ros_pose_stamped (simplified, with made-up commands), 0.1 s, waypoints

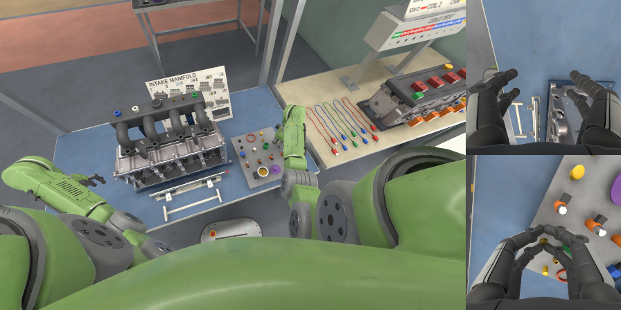R 529 -332 43, 7 -2 -100, -63 77 -6, 0, tips 18 -5 147, 18 7 146, -18 8 147, -18 -8 147. L 334 517 149, 0 0 -100, 98 18 0, 84, tips 18 50 146, 18 -50 147, -18 -50 147, -18 50 147. Base. Camera 96 -9 830, 45 -6 -89, -14 -99 0
right_pose: {position: {x: 0.5286, y: -0.3317, z: 0.0426}, orientation: {x: -0.337, y: 0.941, z: -0.022, w: 0.027}}
right_gripper: {position: 0.0000}
right_thumb: {thumb_x: 0.0184, thumb_y: -0.0050, thumb_z: 0.1467}
right_index: {index_x: 0.0184, index_y: 0.0074, index_z: 0.1465}
right_middle: {middle_x: -0.0184, middle_y: 0.0082, middle_z: 0.1470}
right_ring: {ring_x: -0.0184, ring_y: -0.0076, ring_z: 0.1472}
left_pose: {position: {x: 0.3343, y: 0.5171, z: 0.1493}, orientation: {x: 0.639, y: 0.770, z: -0.002, w: 0.002}}
left_gripper: {position: 0.0838}
left_thumb: {thumb_x: 0.0184, thumb_y: 0.0502, thumb_z: 0.1463}
left_index: {index_x: 0.0184, index_y: -0.0497, index_z: 0.1469}
left_middle: {middle_x: -0.0184, middle_y: -0.0498, middle_z: 0.1469}
left_ring: {ring_x: -0.0184, ring_y: 0.0504, ring_z: 0.1467}
base: {forward: 0.0000, left: 0.0000, turn_left: 0.000}

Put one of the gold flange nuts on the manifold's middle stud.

right_pose: {position: {x: 0.5264, y: -0.2574, z: 0.1145}, orientation: {x: -0.342, y: 0.939, z: -0.018, w: 0.023}}
right_gripper: {position: 0.0001}
right_thumb: {thumb_x: 0.0184, thumb_y: -0.0019, thumb_z: 0.1454}
right_index: {index_x: 0.0184, index_y: 0.0034, index_z: 0.1445}
right_middle: {middle_x: -0.0184, middle_y: 0.0018, middle_z: 0.1449}
right_ring: {ring_x: -0.0184, ring_y: -0.0014, ring_z: 0.1445}
left_pose: {position: {x: 0.3337, y: 0.5166, z: 0.1497}, orientation: {x: 0.638, y: 0.770, z: -0.002, w: 0.002}}
left_gripper: {position: 0.0843}
left_thumb: {thumb_x: 0.0184, thumb_y: 0.0500, thumb_z: 0.1463}
left_index: {index_x: 0.0184, index_y: -0.0500, index_z: 0.1469}
left_middle: {middle_x: -0.0184, middle_y: -0.0501, middle_z: 0.1469}
left_ring: {ring_x: -0.0184, ring_y: 0.0505, ring_z: 0.1467}
base: {forward: 0.0000, left: -0.0005, turn_left: 0.000}
